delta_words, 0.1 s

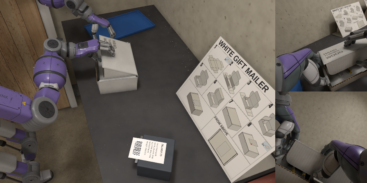R -145 680 840, 57 79 23, 78 -61 13, 55, tips 15 13 125, 21 82 125, 4 83 125, -12 83 122. L -164 701 967, 5 96 -29, -99 0 -16, 41, tips 15 -19 124, 21 -75 125, 4 -75 125, -13 -76 121. Base. Camera 1615, 0 74 68, 100 0 0

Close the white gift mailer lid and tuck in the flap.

R down 1 tipleft 1 close 15t500503500i500498500m500497499r500499500 L left 1 down 1 away 2 tipaway 0 open 1t500500501i500499500r500500500 B500500500
